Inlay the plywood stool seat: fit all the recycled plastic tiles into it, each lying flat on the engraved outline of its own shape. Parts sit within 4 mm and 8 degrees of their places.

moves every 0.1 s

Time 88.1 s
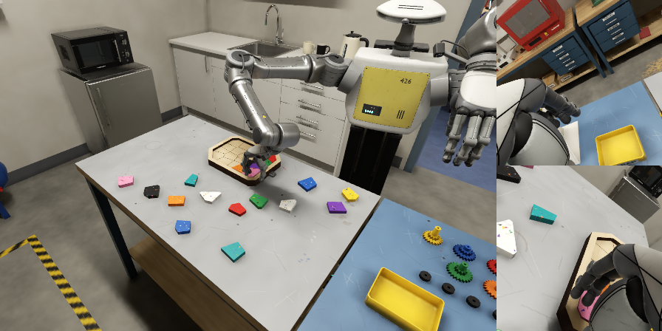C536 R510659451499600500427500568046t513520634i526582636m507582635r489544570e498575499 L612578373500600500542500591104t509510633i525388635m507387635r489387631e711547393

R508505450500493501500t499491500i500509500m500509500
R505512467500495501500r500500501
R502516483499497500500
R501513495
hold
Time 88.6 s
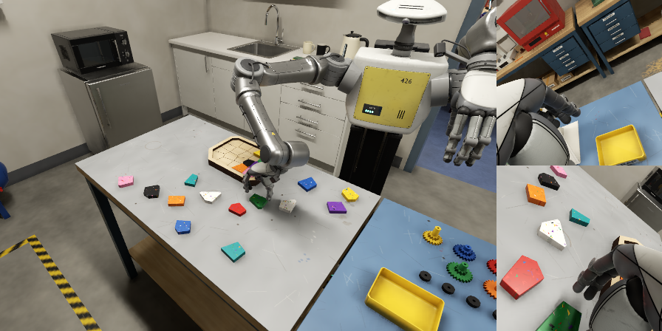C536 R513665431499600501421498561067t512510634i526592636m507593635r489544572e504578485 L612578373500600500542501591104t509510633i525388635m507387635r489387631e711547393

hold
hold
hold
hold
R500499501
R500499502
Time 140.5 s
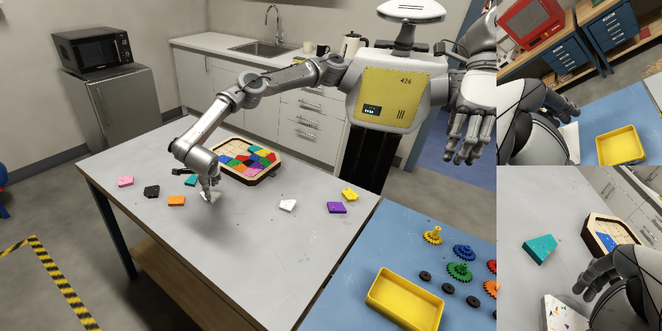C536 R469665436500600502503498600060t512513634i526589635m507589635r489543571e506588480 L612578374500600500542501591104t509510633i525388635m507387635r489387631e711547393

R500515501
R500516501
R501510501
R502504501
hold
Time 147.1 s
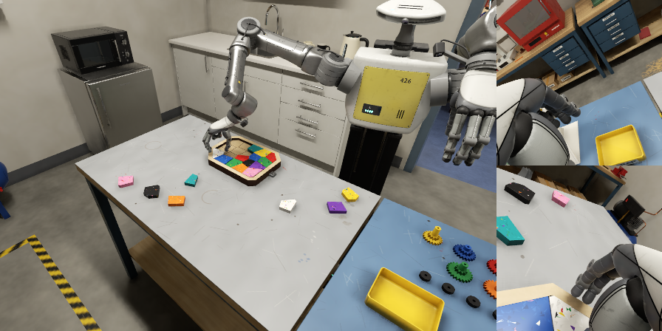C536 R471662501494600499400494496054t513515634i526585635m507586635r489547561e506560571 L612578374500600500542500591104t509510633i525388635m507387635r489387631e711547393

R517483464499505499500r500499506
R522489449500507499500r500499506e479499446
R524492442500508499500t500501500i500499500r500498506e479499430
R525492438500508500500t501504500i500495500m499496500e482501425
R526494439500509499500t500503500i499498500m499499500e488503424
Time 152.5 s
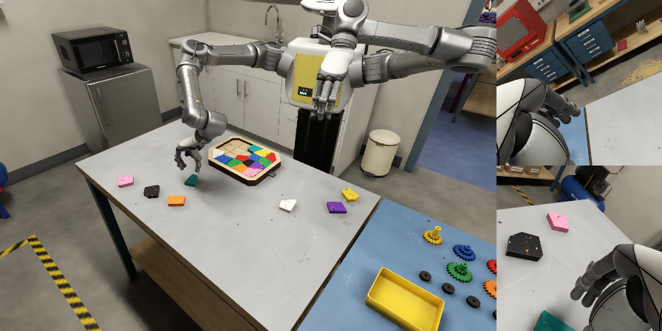C536 R448658461498600500408498538044t514521634i525580635m507581635r489544571e451570525 L555578422500600500542501591104t509510633i525388635m507387635r489387631e654547442

R501531502
R501528502
R501520502
R501512501
R501505501
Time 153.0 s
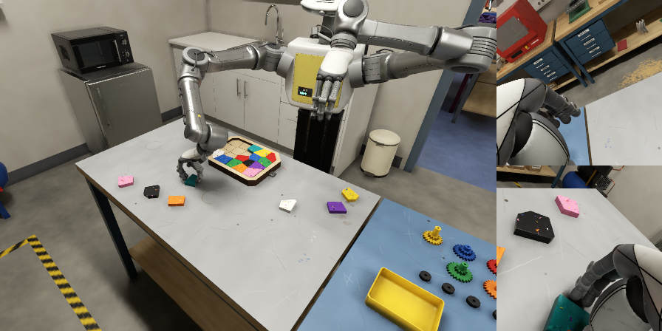C536 R448671461498600500408498538044t514521634i525580635m507581635r489544571e452578523 L555578422500600500542501591104t509510633i525388635m507387635r489387631e654547442

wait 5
R500498501
hold
hold
hold
Rt501503500i500497500m500497500
Rt501505500i500495500m500496500
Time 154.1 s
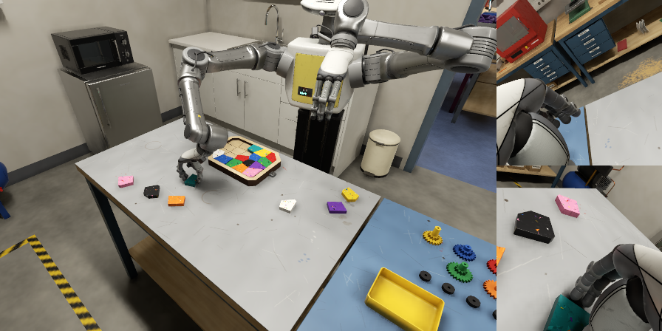C536 R448671461498600500408498538044t514521634i525580635m507581635r489544571e452578523 L555578422500600500542501591104t509510633i525388635m507387635r489387631e654547442

Ri500495500m500496500
Rt501504500i500495500m500496500
Rt501504500i500495500m500496500
Rt500499500i501500500m500496500
Rt500499500i500501500m500496500
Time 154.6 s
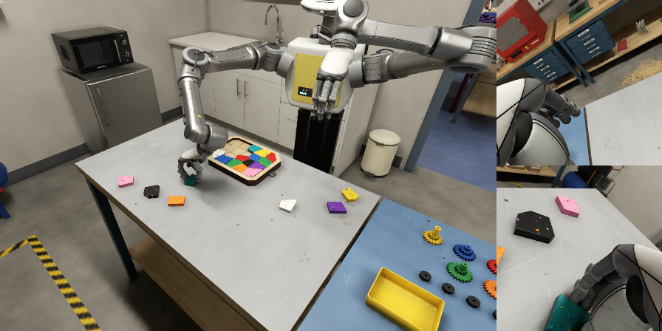C536 R448671461498600500408498538033t514525634i526574636m507575635r489544571e452578523 L555578422500600500542501591104t509510633i525388635m507387635r489387631e654547442

Rt500505499i500497499m500499500
R501495501t501512498i499494499m500498499r500500498
R501488502t502518496i499491498m500496498r500500497
R503477505500504500500t501516496m500495498r500500497
R506468511499511501500t501515497i499491498m500494498r500500497
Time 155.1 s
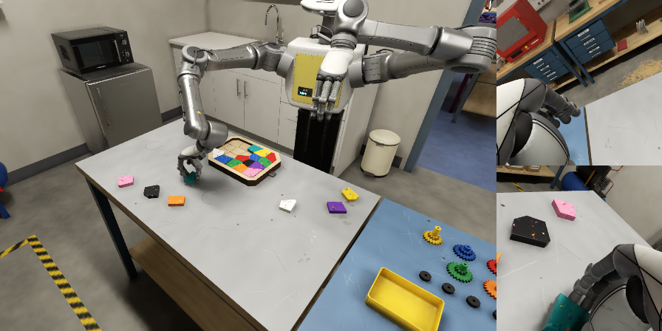C536 R448666462498600500408498540031t515527634i526574636m507574635r489544568e452575524 L555578422500600500542500591104t509510633i525388635m507387635r489387631e654547442

R511469521498521501500t501514497r500500497
R517479532497533501500t501514497r500500497
R521490538497541501500t501514497r500500497
R522497540496544501500t501514497r500501497e494503509
R523500541496544500500t501514497r500501497e492499514
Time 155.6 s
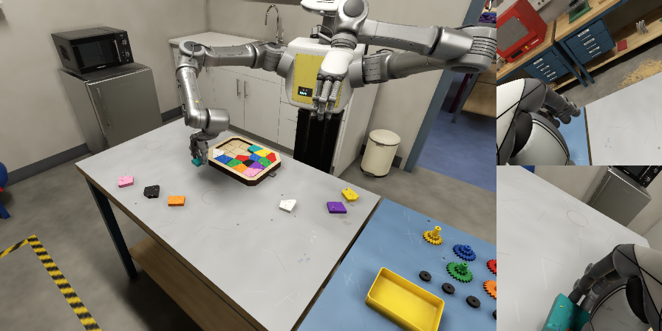C536 R457657477494600495446501584030t515527634i526574636m507574635r489544564e448573530 L555578422500600500542501591104t509510633i525388635m507387635r489387631e654547442

R524500542496545499500t501514497e489500520
R524500542495545499500t501514497r500501498
R524499542495545498500t501514496
R523498543494544497500t501514496r499501499
R522498543494543497500t501514497r499501499
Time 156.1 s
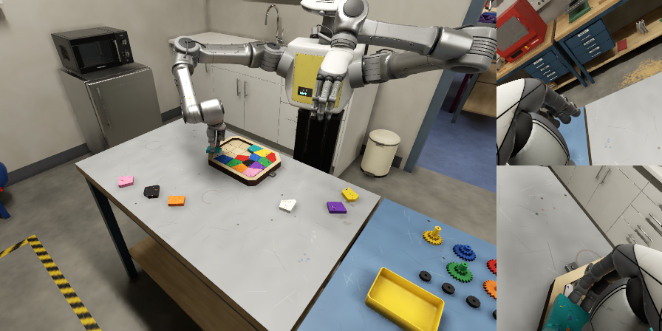C536 R469657498489599491522511597030t515527634i526574636m507574635r489546561e440573547 L555578422499600500542500591104t509510633i525388635m507387635r489387631e654547442

R521499539494539497500t501514497
R518502533495533497500t501514497
R513504524496525497500t501514497
R508507514498516497500t501514497
R504507507499508498500t501514497
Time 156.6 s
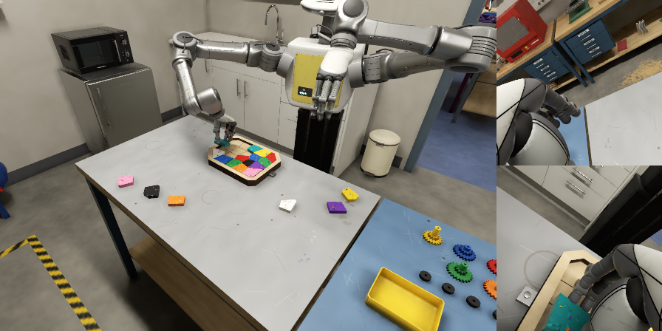C536 R476658512487598488567518572030t515527634i526574636m507574635r488546560e436573568 L555578422500600500542501591104t509510633i525388635m507387635r489387631e654547442

Rt501514497
Rt501514497
Rt501514497
Rt501514497
Rt501514497
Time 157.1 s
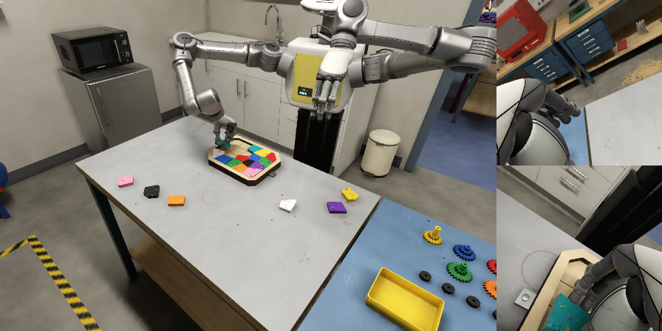C536 R477660513488599489570517569030t515527634i526574636m507574635r488546560e435573569 L555578422500600500542501591104t509510633i525388635m507387635r489387631e654547442

Rt501514497
R502500500t501514497
Rt501514497
Rt501514497
Rt501514497
Rt501514497
R501499500501500499500t501514497
R500501498506498495500t501514497
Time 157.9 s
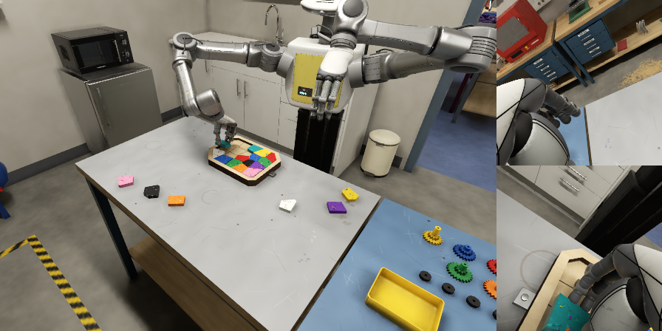C536 R477660513489599490570515570030t515527634i526574636m507574635r488546560e435573568 L555578422500600500542501591104t509510633i525388635m507387635r489387631e654547442

R499503496511497491500t501514497
R500504496509498493500t501514497
R501505499t501514497
R501506501t501514497
R501506502t501514497
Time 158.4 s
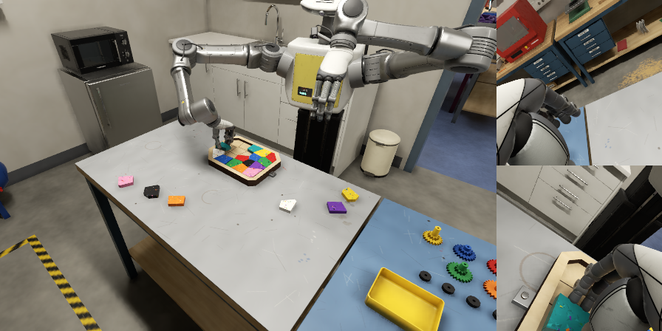C536 R477663512497600500569502573030t515527634i526574636m507574635r488546560e436578563 L555578422500600500542501591104t509510633i525388635m507387635r489387631e654547442

R501505501t501514497
R501503500t501514497
R499501499t501514497
R497501498t501514497
R497501499t501514497
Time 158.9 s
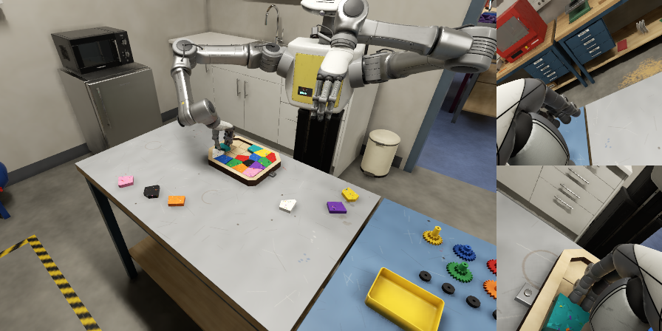C536 R476664512497600500569502573030t515527634i526574636m507574635r488546560e436578562 L555578422500600500542501591104t509510633i525388635m507387635r489387631e654547442

Rt501514497
Rt501514497
Rt501514497
Rt501514497
Rt501510498i499493499m500496499
Rt500503500i500498500m500498500
Rt500499500i500501500m500501500
hold
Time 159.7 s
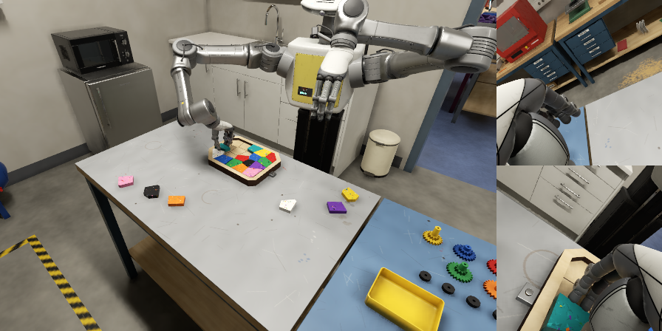C536 R476664512497600499569503573032t515527634i526576636m507575636r488546560e436578562 L555578422500600500542501591104t509510633i525388635m507387635r489387631e654547442

Rt500499500
Rt500498500i500500499m500500499
Rt499496500i500502500m500502500
Ri500502500m500502500
Rt499495500m500502500
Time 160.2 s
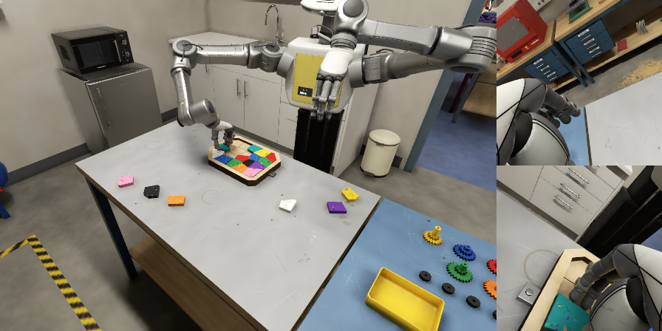C536 R476664512497600499569503573036t515526633i526578636m507577635r488546560e436578562 L555578422500600500542501591104t509510633i525388635m507387635r489387631e654547442

Rm500500499
Rt499495501m500499500
hold
hold
R502490497500498500500
R506481492500495500500t499496501
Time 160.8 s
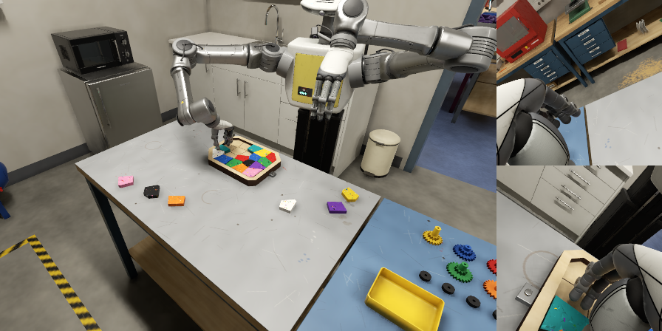C536 R476662511497600499567503574040t514521634i526578636m507577635r488546560e436578562 L555578422500600500542501591104t509510633i525388635m507387635r489387631e654547442

R516480478501486500500t500501500m500501500r500499504
R527487465501477500500r501497507
R536493455501470500500r501497507
R540498451501467501500t500500499i499501500m500502500r500499506
R540500449501465501500t499496500i499505500m500505500r500500504
